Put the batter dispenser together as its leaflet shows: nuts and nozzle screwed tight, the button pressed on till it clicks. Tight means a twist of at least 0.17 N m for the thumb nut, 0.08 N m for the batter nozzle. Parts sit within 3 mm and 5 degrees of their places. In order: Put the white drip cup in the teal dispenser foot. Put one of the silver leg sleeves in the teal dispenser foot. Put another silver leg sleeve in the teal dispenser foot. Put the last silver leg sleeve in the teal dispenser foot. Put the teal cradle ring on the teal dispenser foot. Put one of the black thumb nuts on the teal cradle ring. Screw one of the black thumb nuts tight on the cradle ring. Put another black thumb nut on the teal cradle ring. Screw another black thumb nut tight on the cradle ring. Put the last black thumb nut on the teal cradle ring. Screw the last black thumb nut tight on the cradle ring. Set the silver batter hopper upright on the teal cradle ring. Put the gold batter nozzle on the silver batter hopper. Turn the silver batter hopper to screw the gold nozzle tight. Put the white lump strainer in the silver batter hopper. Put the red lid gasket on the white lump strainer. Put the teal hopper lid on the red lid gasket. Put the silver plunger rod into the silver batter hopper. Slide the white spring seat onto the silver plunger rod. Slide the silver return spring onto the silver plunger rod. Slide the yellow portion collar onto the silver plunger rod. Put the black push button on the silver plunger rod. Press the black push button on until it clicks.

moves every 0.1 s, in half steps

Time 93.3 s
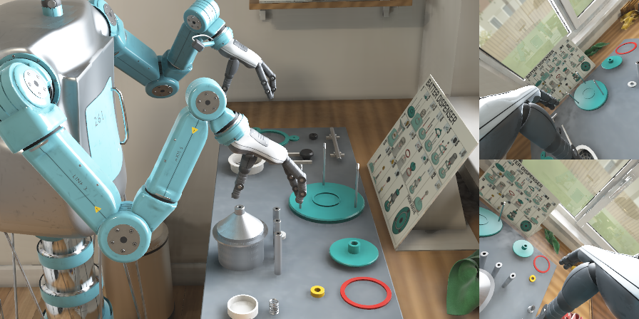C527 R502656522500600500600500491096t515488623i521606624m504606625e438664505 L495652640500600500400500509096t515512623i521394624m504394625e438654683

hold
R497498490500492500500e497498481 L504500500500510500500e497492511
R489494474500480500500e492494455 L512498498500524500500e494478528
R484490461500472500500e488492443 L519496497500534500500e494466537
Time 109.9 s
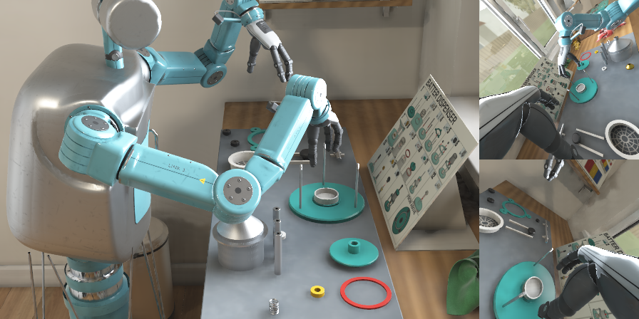C527 R537677602502600501559498581071t515503624i521588625m504590625e486665532 L509650673500600499426501567096t515512623i521394624m504394625e467661721

R453510403499520503500t500505500m500495500
R452512403499520503500t500504500i500495500m500495500
R453512405499522503500t500504500i500496500m500495500
R453512405498522501500t500504500i500495500m500495500
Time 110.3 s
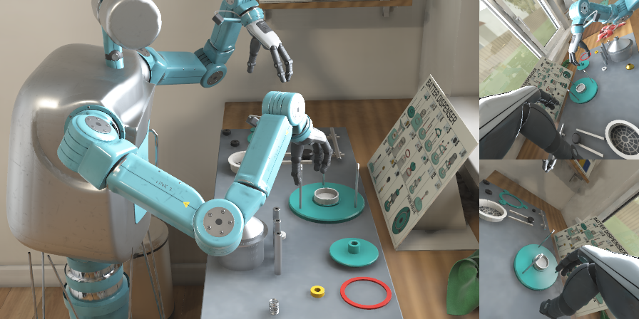C527 R527679581501600501571499571060t515508624i521583625m504584625e477671514 L509650673501600499426501567096t515512623i521394624m504394625e467661721

R453512403499520503500t500504500i500495500m500495500
R452512401499520503500t500508500i500495500m500495500
R452514401499520503500t500504500i500495500m500495500
R454512404499520503500t500508500i500495500m500495500
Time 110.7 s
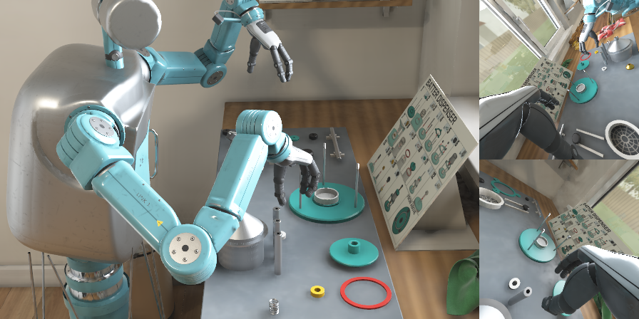C527 R517681560501600500580499559047t515515624i521577625m504578625e464674497 L509650673501600499426501567096t515512623i521394624m504394625e467661721

R455508406499520503500t500504500i500495500m500495500
R461504417498518501500t500504500i500495500m500495500
R468504435498514501500t500504500i500496500m500495500
R479504459501510502500t500504500m500497500
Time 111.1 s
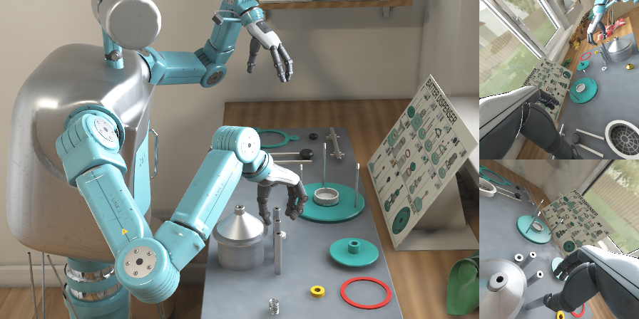C527 R509682543501600500587500549037t515519625i521571625m504572625e448671484 L509650673501600499426501567096t515512623i521394624m504394625e467661721

Rt500501500m500499500
Rt500504499i500497499m500498499
R500500500498500501500t500502500i501500500m500499500
Rt500503500i500498500
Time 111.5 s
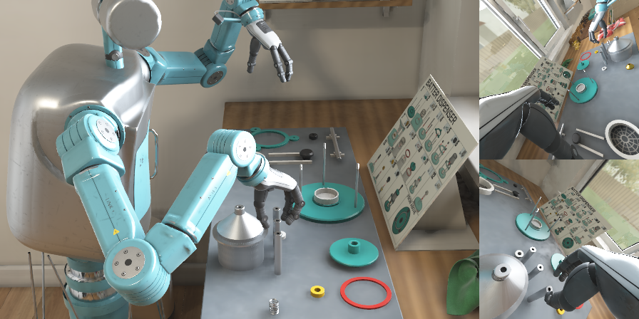C527 R507683541500600500588500547030t515523624i521568625m504569625e445670482 L509650673500600499426501567096t515512623i521394624m504394625e467661721

Rt500506499i500497500m500499500
Rt499500500i500501500m500501500
R500504500t500499500i500502500
R500518500
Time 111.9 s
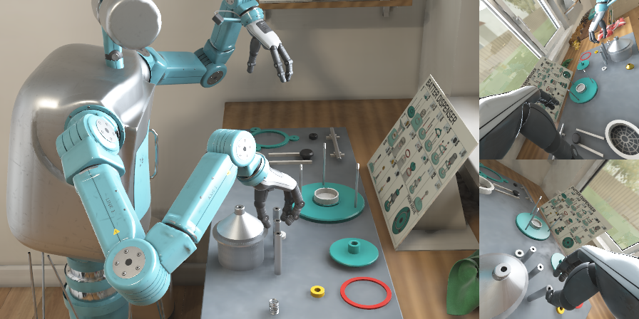C527 R507683541500600500588500547029t515525624i521569625m504570625e445670482 L509650673501600499426501567096t515512623i521394624m504394625e467661721

R501534497
R500542496
R499540498
R500534500
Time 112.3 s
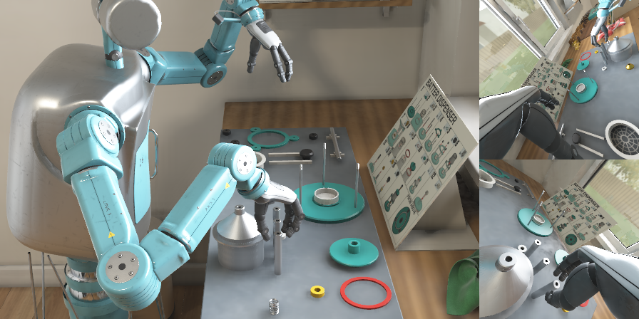C527 R507691540499600500589500547031t515524624i521570625m504570625e441673481 L509650673501600499426501567096t515512623i521394624m504394625e467661721

R500528500
R500518500
hold
hold
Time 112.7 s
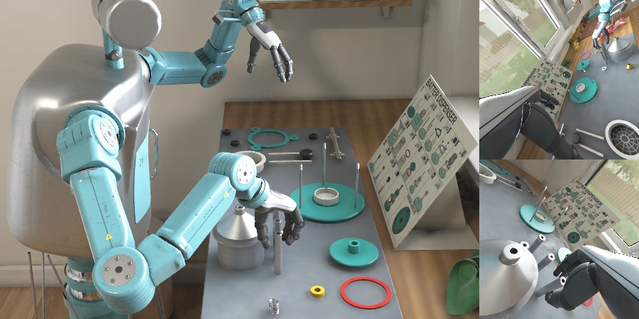C527 R507695541500600500588500547031t515524624i521570625m504570625e439674481 L509650673501600499426501567096t515512623i521394624m504394625e467661721

Rt500502500i500498500m500498500
Rt500504500i500496500m500495500
Rt500504500i500496500
Rt500504500i500496500m500495500
Rt500503500i500496500m500495500
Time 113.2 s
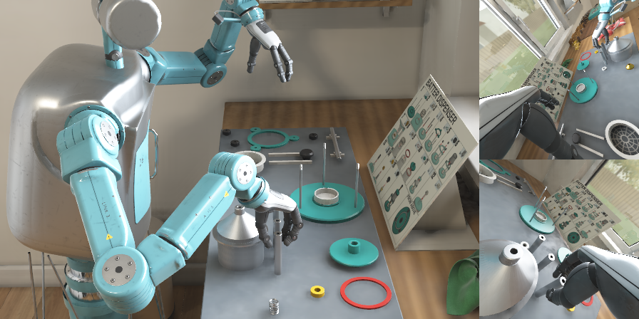C527 R507695541500600500588500547021t516529624i521565625m504564625e439674481 L509650673501600499426501567096t515512623i521394624m504394625e467661721

Rt500503500i500496500m500495500
Rt500503500i500496500m500495500
Rt500503500i500495500m500495500
Rt499504500i500495500m500495500
